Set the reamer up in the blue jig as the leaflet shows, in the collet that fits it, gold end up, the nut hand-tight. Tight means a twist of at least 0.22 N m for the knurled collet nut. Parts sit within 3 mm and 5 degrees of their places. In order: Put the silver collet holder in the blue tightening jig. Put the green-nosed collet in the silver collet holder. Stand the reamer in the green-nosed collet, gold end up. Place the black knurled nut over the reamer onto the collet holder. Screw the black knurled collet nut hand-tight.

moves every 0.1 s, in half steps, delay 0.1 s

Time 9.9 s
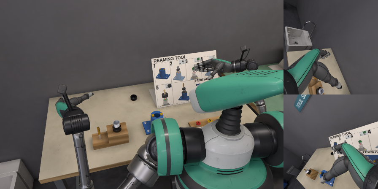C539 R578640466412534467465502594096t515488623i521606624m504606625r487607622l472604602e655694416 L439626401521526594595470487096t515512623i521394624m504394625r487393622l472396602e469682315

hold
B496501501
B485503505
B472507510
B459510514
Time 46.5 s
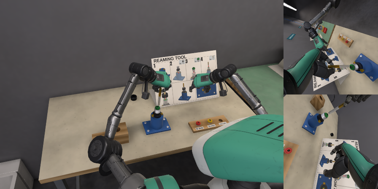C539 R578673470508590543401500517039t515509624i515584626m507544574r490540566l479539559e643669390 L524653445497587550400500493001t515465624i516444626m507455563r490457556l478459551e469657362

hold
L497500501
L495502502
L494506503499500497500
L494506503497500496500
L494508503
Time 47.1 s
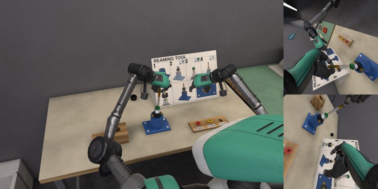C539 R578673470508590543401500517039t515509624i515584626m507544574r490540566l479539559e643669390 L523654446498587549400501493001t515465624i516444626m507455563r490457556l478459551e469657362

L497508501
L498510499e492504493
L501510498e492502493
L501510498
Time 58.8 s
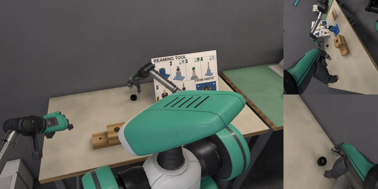C539 R491698506500600500437500578066t515506624i521587625m504587626r488588622l473590609e565667429 L418661389474587543415500447040t516491625i515416626m507456574r491460566l479461560e408634276

hold
hold
hold
R494520500t500505500i500495500m500495500r500495500l500496500
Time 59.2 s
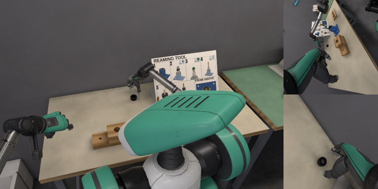C539 R490698506500600500437500578066t515506624i521587625m504587626r488588622l473590609e565666429 L418661389474587543415500447040t516491625i515416626m507456574r491460566l479461560e408634276

R487542501
R487554501t500501500i501500500m500499500r500495500l500496500
R492550500t500505500i500498500m500499500
R497542500t500501500m500499500
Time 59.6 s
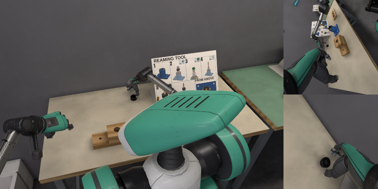C539 R488707506500600500437500578060t515510624i521584625m504584626r488583622l473585609e563669428 L418661389474587542415500447040t516491625i515416626m507456574r491460566l479461560e408634276

R500530500t500503500
R499514499t500499500
hold
R500500500
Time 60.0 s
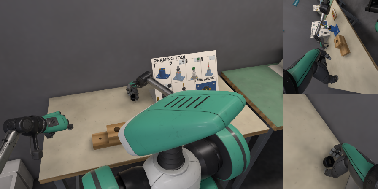C539 R488713506500600500437500578056t515512624i521582625m504583626r488583622l473585609e562671427 L418661389474587543415500447040t516491625i515416626m507456574r491460566l479461560e408634276

hold
Rt500502500i500497500m500497500r500497500l500498500
Rt500508500i500492500m500491500r500492500l500492500
Rt500512500i500488500m500488500r500488500l500489500
Rt500511500i500488500m500487500r500488500l500489500
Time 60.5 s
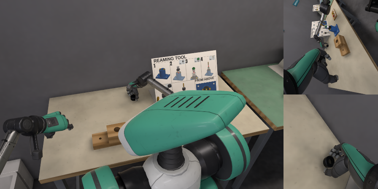C539 R488713506500600500437500578047t515515625i521577625m504577626r488578622l473580609e562671427 L418661389474587543415500447040t516491625i515416626m507456574r491460566l479461560e408634276

Rt500511500i500489500m500492500r500489500l500489500
Rt500500499i500499499m500499499r500494500l500495500
Rt501509498i500497499m500499499l500497500
Rt501517496i500493498m500496498
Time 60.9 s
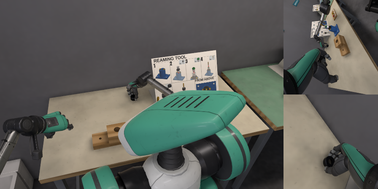C539 R488713506500600500437500578037t515519625i521571626m504571626r488566622l472568609e562671427 L418661389474587543415500447040t516491625i515416626m507456574r491460566l479461560e408634276

Rt502523495i500489498m500494498
Rt501521495
R501494499t501521495i499486497m500491498r500498500l500498500
R501474496
